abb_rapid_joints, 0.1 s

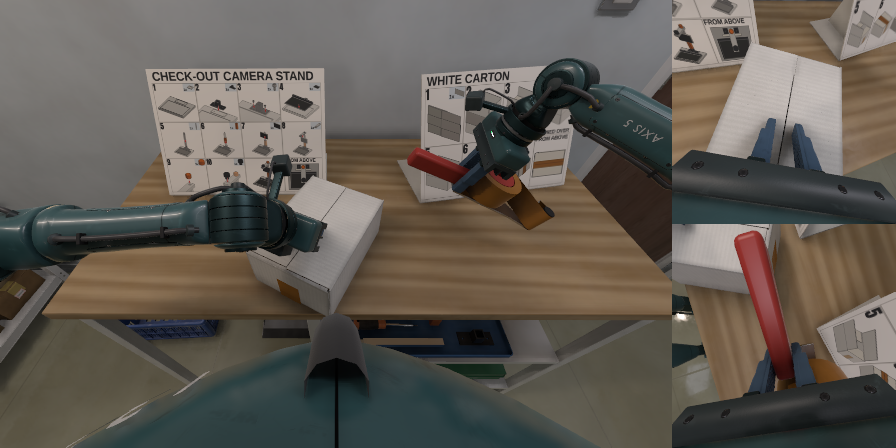R joints 74 52 -68 87 -86 80 127, 538 -240 1009, 13 37 -92, 99 -11 10, 22. L joints 69 39 -86 127 34 -72 65, 449 48 970, 60 -30 -74, -45 -89 0, 24. Torso joints 433. Base. Head 0 48. Camera 108 0 1359, 67 0 -74, 0 -100 0
T_ROB_R: MoveAbsJ [74.0,51.8,-68.0,87.0,-85.9,80.3,127.4], vmax, fine, tool0;
T_ROB_R: g_MoveTo 21.9;
T_ROB_L: MoveAbsJ [68.8,39.1,-85.7,126.5,33.9,-72.0,65.0], vmax, fine, tool0;
T_ROB_L: g_MoveTo 24.2;
Set_torso [432.9];
Set_base [0.0,0.0,0.0];
Set_head [0.1,48.0];

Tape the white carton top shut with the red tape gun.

T_ROB_R: MoveAbsJ [73.0,53.1,-64.9,87.0,-81.7,77.6,126.4], vmax, fine, tool0;
T_ROB_R: g_MoveTo 0.0;
T_ROB_L: MoveAbsJ [68.6,39.0,-85.9,126.1,34.0,-71.6,64.9], vmax, fine, tool0;
T_ROB_L: g_MoveTo 24.0;
